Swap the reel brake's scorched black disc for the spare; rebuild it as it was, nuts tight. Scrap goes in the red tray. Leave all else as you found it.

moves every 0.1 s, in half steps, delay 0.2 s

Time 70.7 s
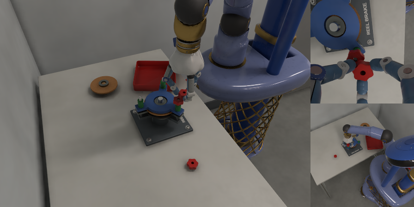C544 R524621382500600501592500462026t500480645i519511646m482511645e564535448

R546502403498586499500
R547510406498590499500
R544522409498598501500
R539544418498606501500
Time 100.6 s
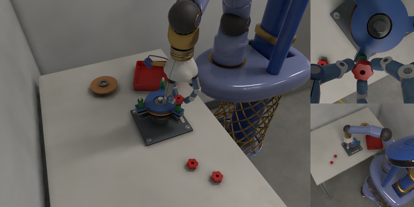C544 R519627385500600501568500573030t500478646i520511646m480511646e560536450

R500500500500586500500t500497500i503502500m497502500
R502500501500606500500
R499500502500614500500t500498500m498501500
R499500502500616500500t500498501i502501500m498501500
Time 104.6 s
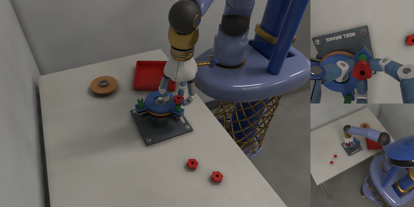C544 R519627385500600500475500403027t500479646i518510646m481510646e568536444

R500496500500384500500
R500498500500384500500
R500496500500384500500e494500505
R500496500500384500500
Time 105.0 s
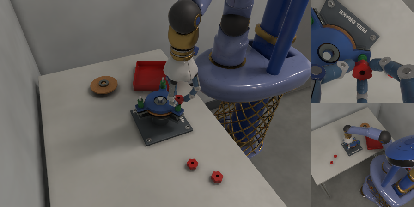C544 R520627385500600500559500419027t500479646i518510646m482510646e565536446

R500496500500384500500
R500500500500384500500
R500500500500384500500
R500500500500388500500
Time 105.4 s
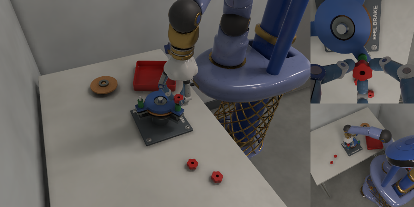C544 R519626385500600500600500494026t500479646i519510646m482511646e563536448

R499500502500404500500i487494494m513491492
R499498502500426500500
R500492500500458500500
R500486500
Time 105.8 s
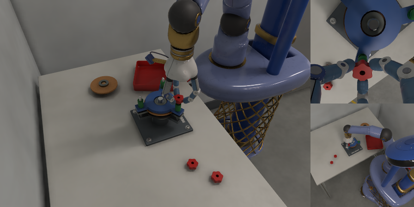C544 R519627385500600500575500566026t500479646i519510646m482511645e561536449

R500484500t500510496i490496496m510492495
R500484500t500508496i492498497m508493496
R500490500
Ri493497497
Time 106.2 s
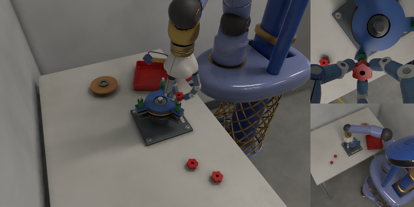C544 R519624385500600500567500574027t500479646i518510646m482511645e560535450

Ri493496497
hold
R502498501
R506492495500506500500i492495497m510493495
R515488486500512500500m511493495
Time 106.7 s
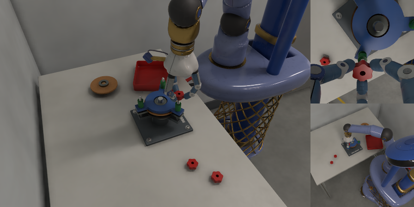C544 R519623385500600500567500574027t500479645i518511646m481511645e561535451

R536490465500520500500i491495496
R554496447500528500500t500509497e515508471
R566504434500534500500t500509496i490494495m511492494e518512462
R571514430500540500500t500511495i489494494m513491493e516516455
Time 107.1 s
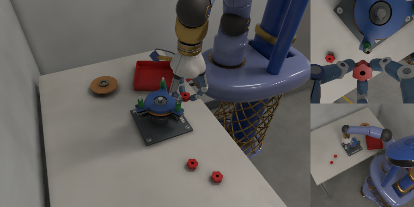C544 R525621380500600500576500565027t500479645i518511646m481511645e562535449

R569530431500546500500i488493494m514490492
R565546436498548499500
R548566452498548499500t500511495
R532580470498544499500
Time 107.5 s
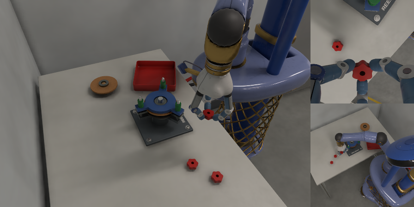C544 R540626365500600501592500538026t500479645i518510645m481511645e565539440

R515576484498532499500
R506562495498520499500
R500544500498510499500
R499530502
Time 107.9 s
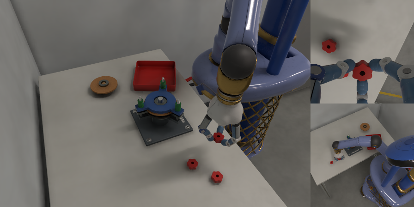C544 R546642359500600501599500511026t500479645i518510645m481511645e567544430

R500516500t500510496i491495496m512492494
R500504500500500500500t500508497i494497498m509493496
hold
hold
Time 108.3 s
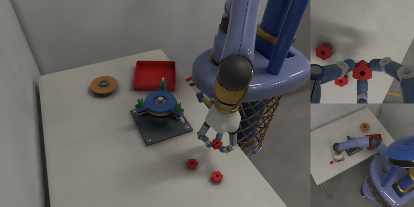C544 R546648359500600500600500508027t500479645i518510646m481511645e566546428

R499510502i493496497
R499524502
R500540500
R500550500t500506498i495497498m507494497e502516480
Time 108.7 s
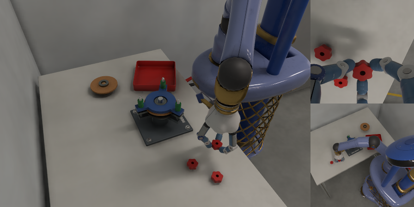C544 R546649359500600500600500508027t500479646i519511646m481511646e566547427

R500542500t500502499i498499499m502498499
R500528500t500499500i501500500m499500500
R499514502t500499500i501501500m499501500
Rt500498500i502501500m499501500
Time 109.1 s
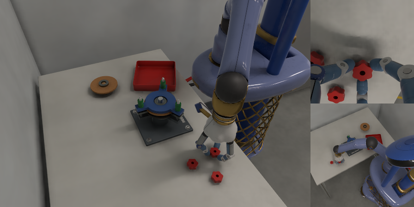C544 R546659359500600500600500508028t500478646i519511646m480511646e566550424

Rt500498500i502501500m498501500
Rt500494500i506503500m495503500
Rt500494500i506503500m495503500
Rt500495500
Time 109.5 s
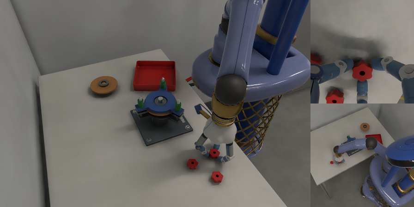C544 R546660359500600500600500508033t500476646i521512646m478512646e565551423

R498496499
R498486499m499501501
R500470500t500496501i503502501m497502501
R500444500500506500500t500491500i508505500m492505500
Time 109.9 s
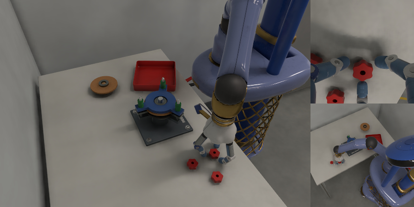C544 R546659359500600500600500508044t500470646i526515646m474515646e565550423

R499420502500514500500t500486500i512507500m488507500
R494404507500522500500t500483500i515509500m485508500
R486398512500530500500t500483500i516509500m484509500
R471404527502534501500t500482500i516509500m484509500
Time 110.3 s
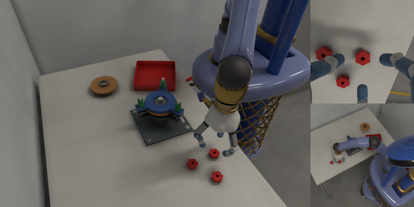C544 R546645359500600500600500501066t500459646i535520647m465520647e567546428

R456414543502536499500t500484500i515509500m485509500
R441436555501536498500i510506500
R430458565500536500500
R424478571502532501500
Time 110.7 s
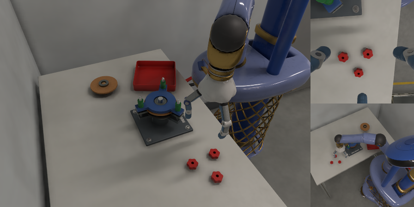C544 R538625366500600499597500475109t500437647i554531647m446531647e568540437

R422490572502528501500e492490527
R421496574502528499500
R422498572500528500500
R430504567502524501500
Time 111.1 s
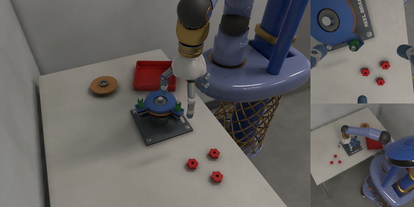C544 R522621381500600499588500453116t500434647i557533647m443533647e566536446

R442512554502518501500
R463534533502512501500
R483558516
R494572505499502502500
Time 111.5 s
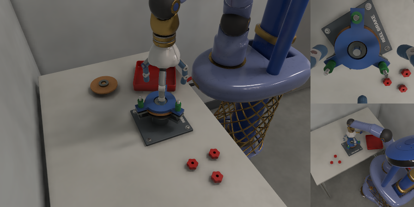C544 R508623394501600500579499439116t500434647i557533647m443533647e562535449

R500572500
R500554500
R500534500
R500516500500500500500
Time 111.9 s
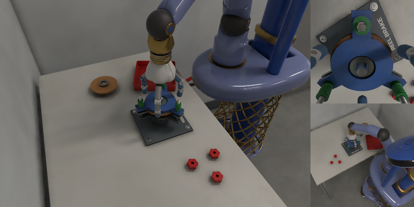C544 R506638396500600500578500438116t500434647i557533647m443533647e559538446

hold
hold
Rt500504500i498499500m501499500
Rt500510500i494496500m506496500
Rt500512500i490494500m509494500
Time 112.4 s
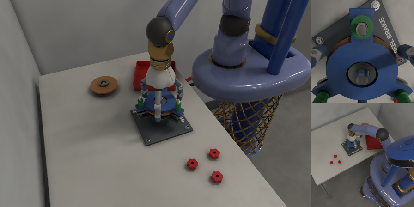C544 R506641395500600500578500438116t500434647i557533647m443533647e557539444

Rt500506500i490494500m509494500
R502498501t500502500m507496500
Rt500519499i473484497m526486497
R500496500t500536495i456474488m544476488
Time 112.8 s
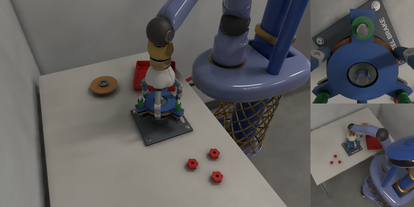C544 R506641396500600500578500438103t500440647i552530647m449529647e557539444

R500492500t500541492i450471483m549473483
R502482501
R502468501
R501464502
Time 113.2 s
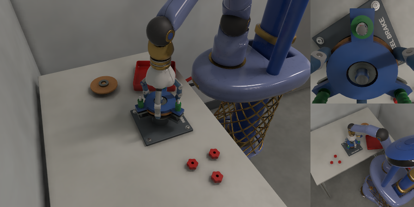C544 R506641395500600500578500438099t500442647i550529647m451527647e558539444

R501462502
R500472500
hold
hold
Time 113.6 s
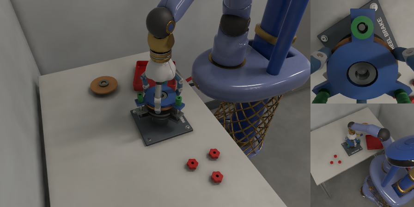C544 R506634396500600500578500438099t500442647i550529647m451527647e559537447

hold
R502494501i451470482
hold
R504496501
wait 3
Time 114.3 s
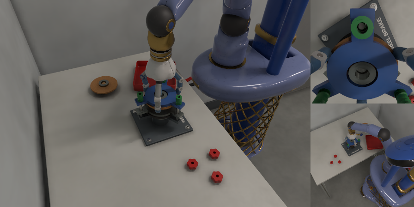C544 R506634395500600500578500438099t500442647i550529647m451527647e559537447

R502482501i452469482m549475483
R502466501
R502446501e514492508
R504434495
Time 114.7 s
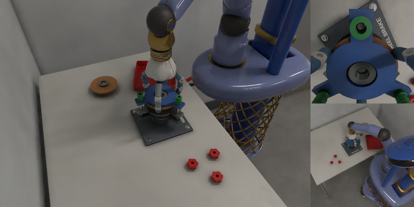C544 R507634395500600500578500438099t500442647i550529647m451527647e559537447

R515446479
R529466461
R544482438
R554492424
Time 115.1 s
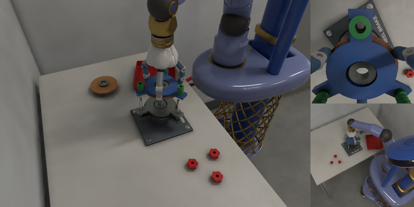C544 R508623394500600500578500438099t500442647i551528647m452527647e562535449

R558496417
R561496414
R561500414
R560508418
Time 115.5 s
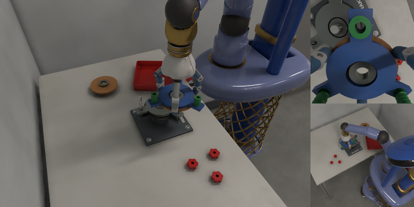C544 R519621378500600500578500438099t500442647i551528647m452527647e564538442

R557522423e514530448
R552540430e514534446
R545562442
R532580457
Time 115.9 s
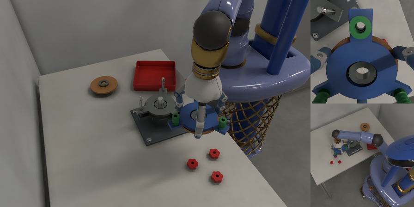C544 R532624360500600501578500438099t500442647i551528647m452527647e566544431

R520590475
R510590486
R503574497
R498556501
